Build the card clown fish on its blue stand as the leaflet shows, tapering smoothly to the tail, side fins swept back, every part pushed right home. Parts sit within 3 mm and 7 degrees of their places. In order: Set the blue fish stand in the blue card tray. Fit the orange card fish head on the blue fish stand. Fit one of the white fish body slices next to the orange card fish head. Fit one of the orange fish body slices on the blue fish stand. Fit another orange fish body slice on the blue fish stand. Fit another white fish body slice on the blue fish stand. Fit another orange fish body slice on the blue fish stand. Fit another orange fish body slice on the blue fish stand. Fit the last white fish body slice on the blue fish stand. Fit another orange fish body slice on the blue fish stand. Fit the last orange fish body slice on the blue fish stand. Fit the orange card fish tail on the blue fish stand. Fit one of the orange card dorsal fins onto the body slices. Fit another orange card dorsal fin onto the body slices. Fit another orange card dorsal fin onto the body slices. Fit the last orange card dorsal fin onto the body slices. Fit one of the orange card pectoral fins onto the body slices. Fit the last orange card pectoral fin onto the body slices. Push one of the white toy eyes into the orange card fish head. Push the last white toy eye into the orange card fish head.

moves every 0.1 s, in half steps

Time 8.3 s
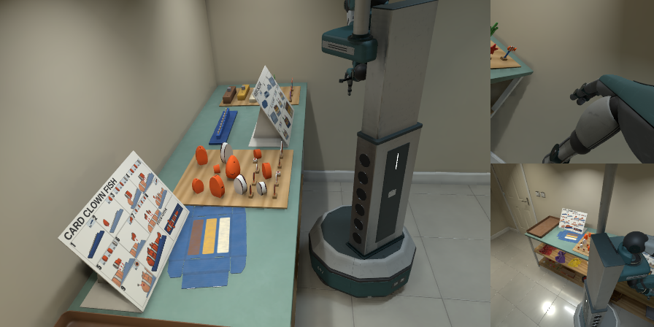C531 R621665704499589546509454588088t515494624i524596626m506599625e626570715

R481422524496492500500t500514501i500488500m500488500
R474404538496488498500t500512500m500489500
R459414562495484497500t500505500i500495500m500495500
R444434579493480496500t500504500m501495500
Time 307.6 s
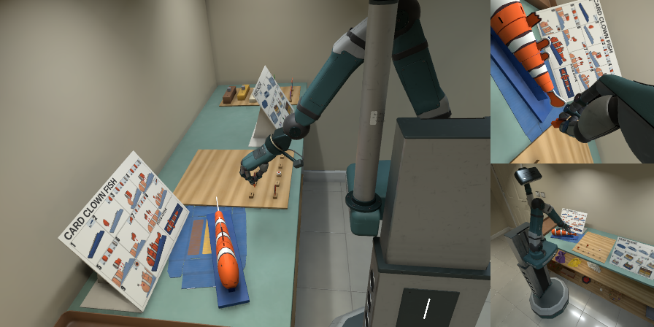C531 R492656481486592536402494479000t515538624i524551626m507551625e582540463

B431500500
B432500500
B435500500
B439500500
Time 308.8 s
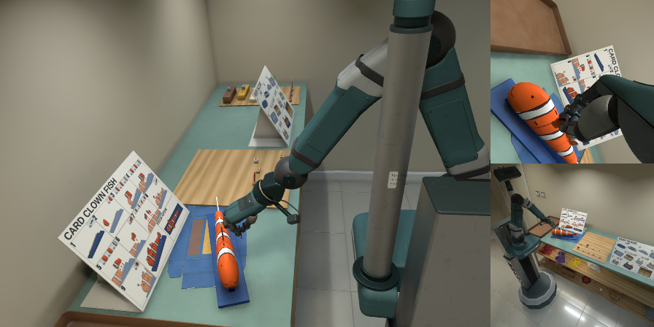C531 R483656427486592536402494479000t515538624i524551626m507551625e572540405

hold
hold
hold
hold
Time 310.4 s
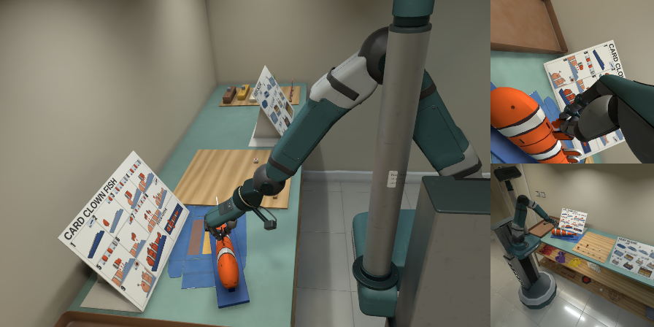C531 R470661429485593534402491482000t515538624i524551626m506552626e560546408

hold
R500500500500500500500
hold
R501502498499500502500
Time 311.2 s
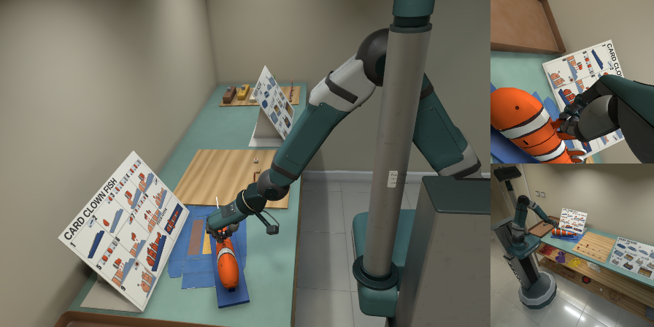C531 R470664429482592534402487483000t515539624i524551626m506552626e559546408

R503512499
R501512498m499493497
R500512500
R500512500
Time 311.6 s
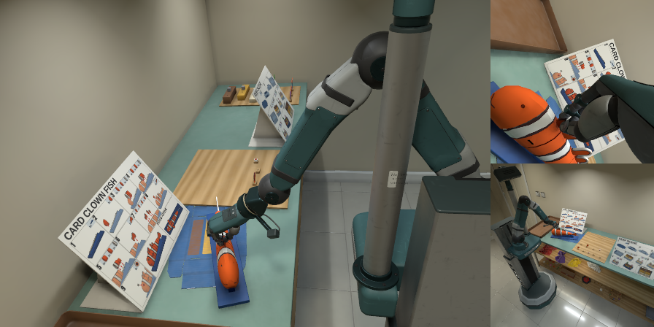C531 R470666429481592534402487483000t515539624i524551626m506552626e557548408

R500508500
R500500500
R500500500
hold
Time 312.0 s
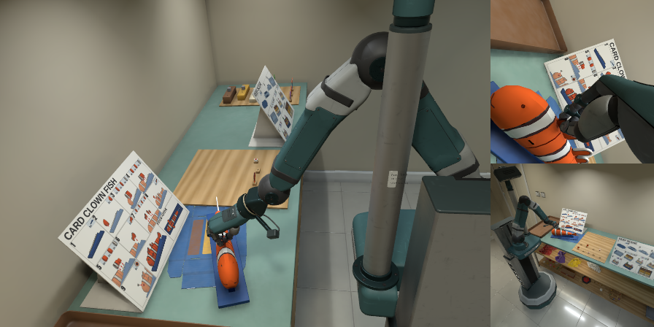C531 R470666429481592534402487483000t514539624i524551626m506552626e557548408

hold
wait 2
Rt501509497i499495498m500495497
Rt500503499i500498499m500498499
R502502501t500499500i500501500m500501500
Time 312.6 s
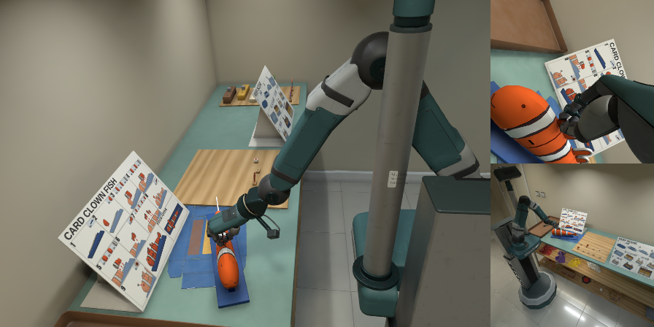C531 R470666429482592534402487483000t514538624i524551626m506552626e557548408

Rt500497500i500504500m500503500
Rt500495500i500506501m500505500
Rt501488500i500514500m500514499
Rt501492500i500513500m500511499
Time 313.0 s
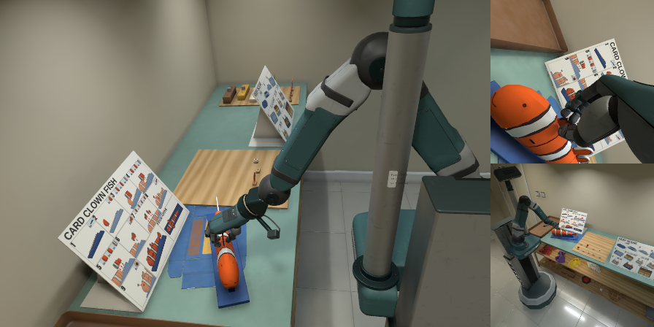C531 R471667429482592534402487483017t515529624i524561626m506562625e557548408

Rt501496500i499507499
hold
hold
hold
hold
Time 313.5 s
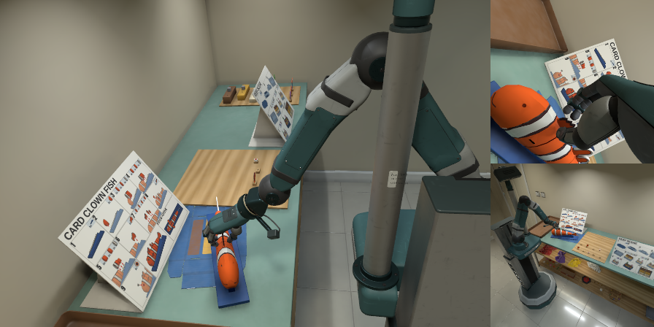C531 R470667429482592534402487483023t515528624i523565625m506566625e557548408

R501496498
R503480499
R508462502
R534456513495510497500
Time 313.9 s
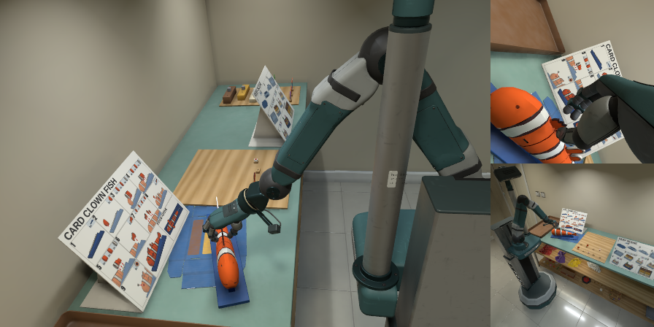C531 R472661429482593533402487484023t515528624i523565625m506566625e560546408

R562462527487520495500
R582480537483528494500
R590494543481532493500
R581500543483530494500
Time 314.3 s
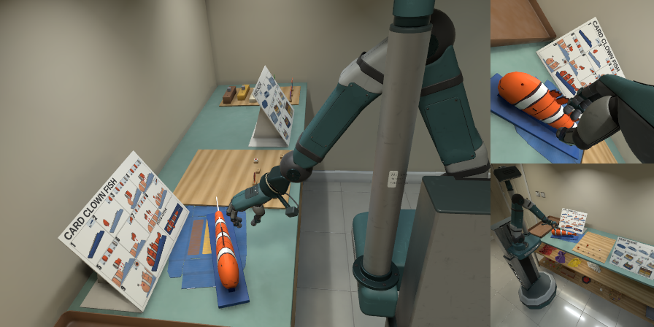C531 R490657436492597524401490506023t515528624i523565625m506566625e573540408

R564500537488524494500
R537500523493514496500
hold
hold
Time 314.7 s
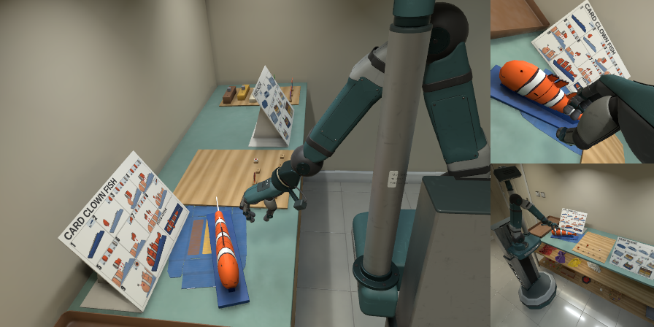C531 R496657439495598520401492515023t515528624i523566625m506566625e578538408

hold
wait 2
R502500501500500500500
R501500503
hold
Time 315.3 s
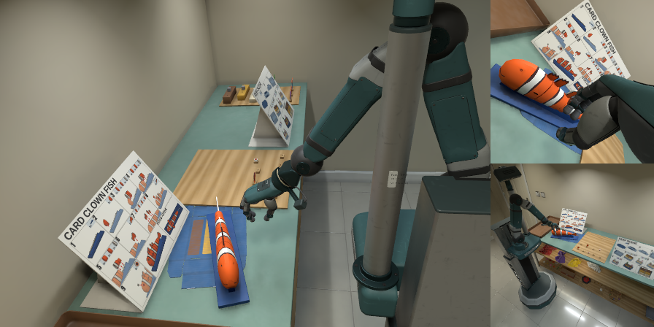C531 R496658440496598520401492515023t515528624i523566625m506566625e578538408

hold
hold
B503500500
B510500500
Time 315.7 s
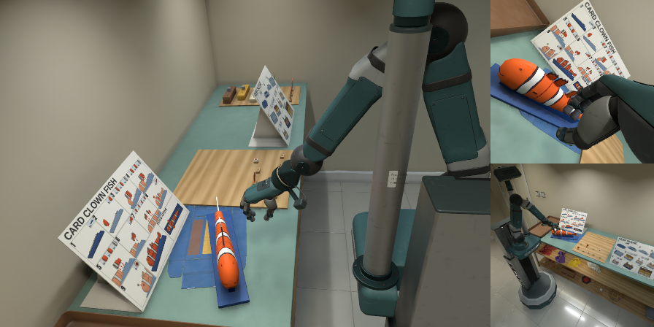C531 R497657440496598521401492515023t515528624i523566625m506566625e578538408

B521500500
B532500500
B542500501
B551500501
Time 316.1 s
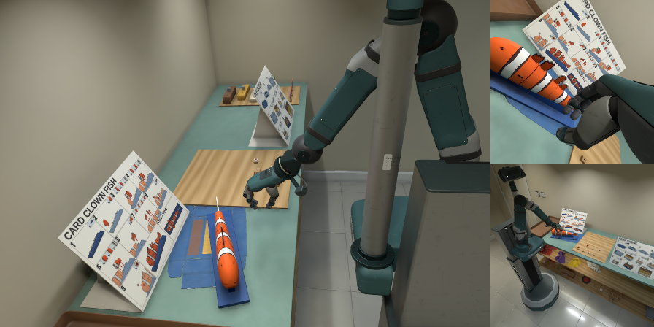C531 R499657455496598521401492515023t515528624i523566625m506566625e580538421

B558500501
B563500501
B566500501
B567500501
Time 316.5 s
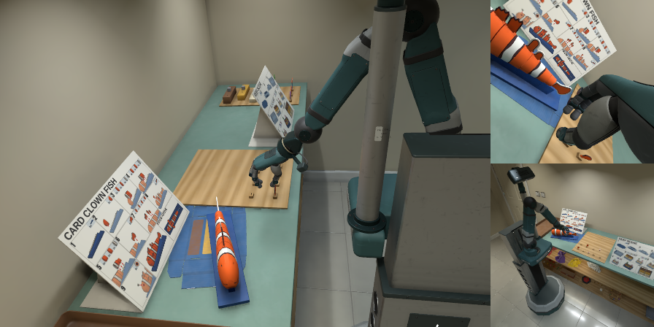C531 R503658482496598521401492515023t515528624i523566625m506566625e585538447

B565500501
B562500501
B557500501
B550500501
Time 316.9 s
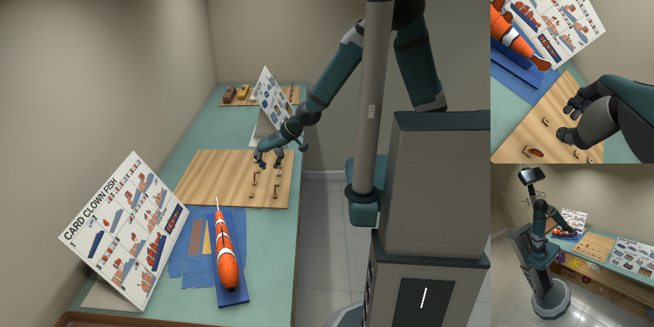C531 R508658508495598520401492515023t515528624i523565625m506566625e589538474

R501500498 B541500500
B532500500
B521500500
B510500500
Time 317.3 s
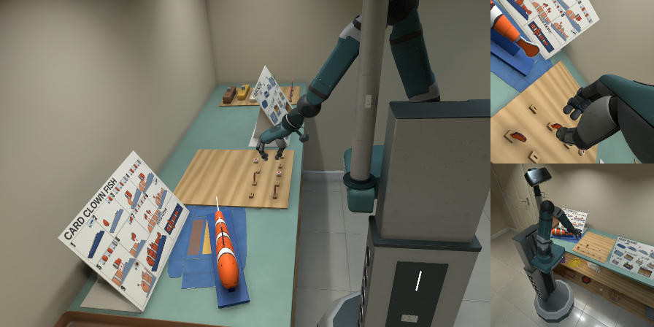C531 R510658520495598520401492515023t515528624i523566625m506566625e591538488

hold
hold
hold
hold
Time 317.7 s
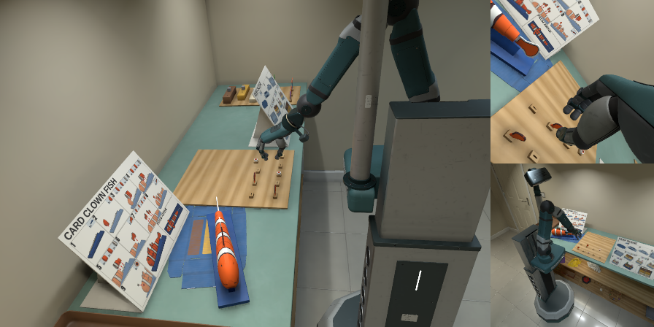C531 R510658520495598520401492515023t515528624i523566625m506566625e591538489

R503518499t500490500i500510500m500510500
R504540497t500481500i500520500m500519500
R503566499m500517500
R504582502t500489500
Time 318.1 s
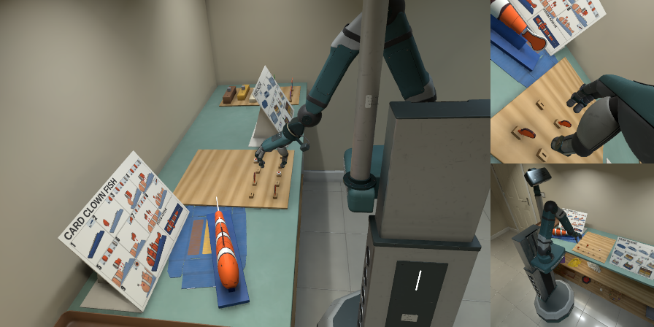C531 R510668520496598520401493515058t515511624i523584626m506584625e585541491

R504584500
R503574499
R503558499
R503542499
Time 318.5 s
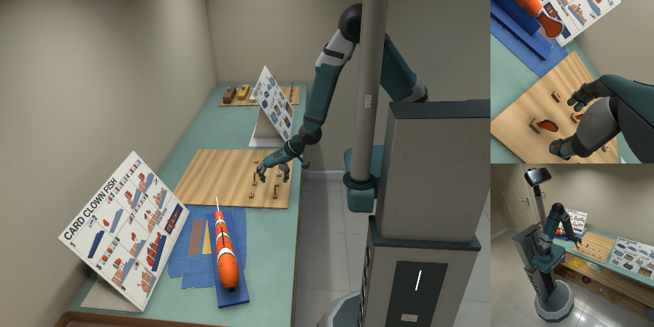C531 R511683520496598520401493515062t515508624i523585625m506585625e571549497

R501522498
hold
hold
hold
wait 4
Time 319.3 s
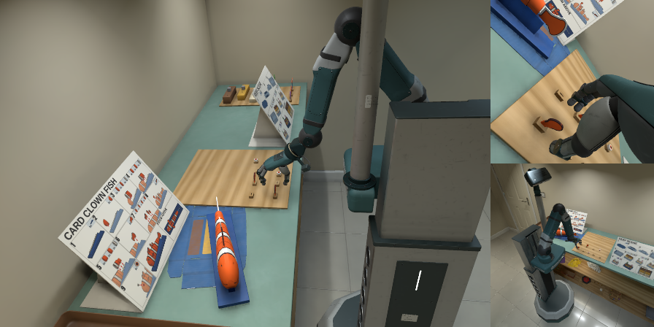C531 R511685519495598520401492515062t515508624i523585625m506585625e568551498

R502512496497502501500t500513500i500488500m500488500
R503526495497504501500
R502530496497502501500t500512500i500488500m500488500
R501524498t500510500i500489500m500489500
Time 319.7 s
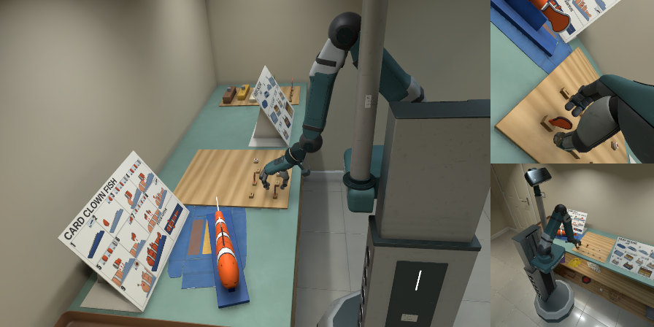C531 R511690519495598519402492516036t515521624i523572626m506572625e565554499

R503514499t500508500i500495500m500495500
Rt500502500i500495500m500495500
Rt500503500
Rt500504499i500496499m500497499
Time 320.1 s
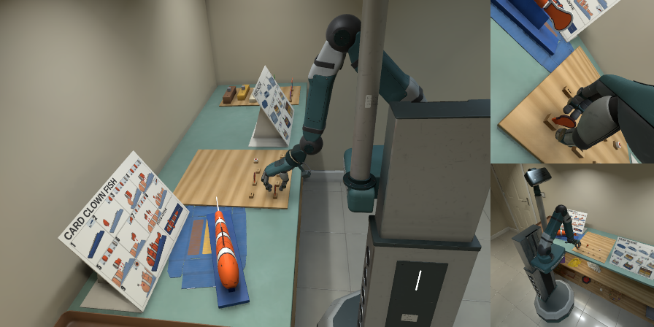C531 R511691519495598519402492516024t515527624i523566626m506566625e563555500

R500500500t500504500i500494500m500495500
Rt500504500
Ri500496500m500496500
Rt500504500i500494500m500495500
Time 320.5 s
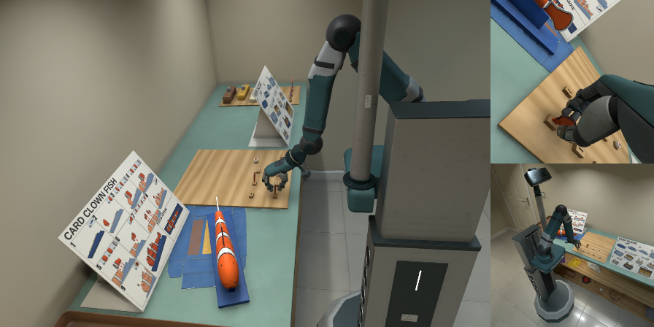C531 R511691519495598519402492516014t515531624i524560625m506560625e563555500

Rt500504500i500494500m500495500
Rt500504500i500494500m500495500
Rt500504500i500494500m500495500
Rt500504500m500495500
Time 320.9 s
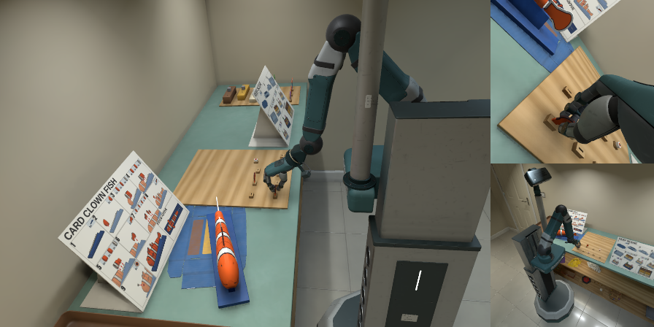C531 R511691519495598519402492516003t516536624i524554626m506554626e563555500

Rt499504500i500499499m500495500
Rt499504500m500500499
Rt500502499i499495498m500498498
Rt501507497i499492498m500496497
